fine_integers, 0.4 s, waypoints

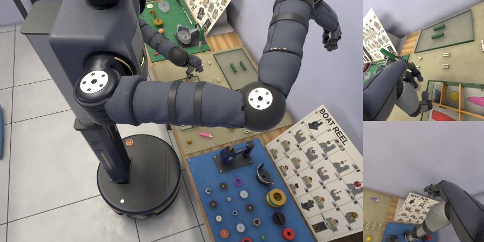R 592 -9 1302, 0 0 -100, 100 0 0, 96, tips 15 -12 123, 21 106 124, 4 106 125, -13 107 122, -28 104 102. L 316 281 845, 3 3 -100, -60 -80 -4, 13, tips 17 -27 106, 18 -67 108, 6 -43 74, -10 -40 66, -22 -39 59. Base. Camera 229 -564 1764, 2 53 -85, 100 0 3
59240,-881,130219,-22213,-22215,5,9600,1497,-1198,12308,2111,10564,12424,396,10618,12530,-1254,10668,12163,-2815,10435,10223,31610,28076,84534,-29480,9884,-266,1290,1735,-2707,10633,1757,-6669,10766,615,-4327,7403,-987,-4020,6571,-2173,-3908,5898,0,0,0

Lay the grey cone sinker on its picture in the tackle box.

59253,-877,130213,-22211,-22222,-1,9600,1493,-1193,12310,2112,10562,12425,393,10616,12531,-1256,10666,12164,-2816,10434,10224,31595,28094,87359,-29510,9853,-181,1340,1766,-2815,10693,1758,-6665,10760,615,-4333,7421,-988,-4021,6533,-2158,-3909,5992,10,1,8
